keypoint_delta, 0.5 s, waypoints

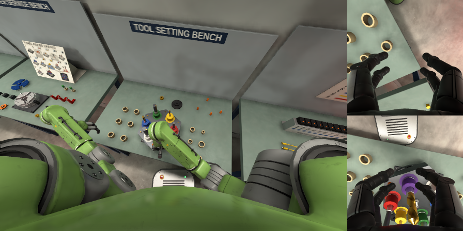R -61 705 188, -1 100 1, -100 -1 4, 44, tips 18 -30 146, 18 30 146, -18 30 147, -18 -30 146. L -533 703 261, 0 100 0, -71 0 -71, 71, tips 18 43 146, 18 -43 147, -18 -43 147, -18 43 147. Base. Head 0 60. Camera 864, 0 87 50, 100 0 0

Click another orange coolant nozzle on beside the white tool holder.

R629511566503500525503502470t500500500i500500500m500500500r500500500 L500500501496500496503500502i500500500m500500500r500500500 B500500500
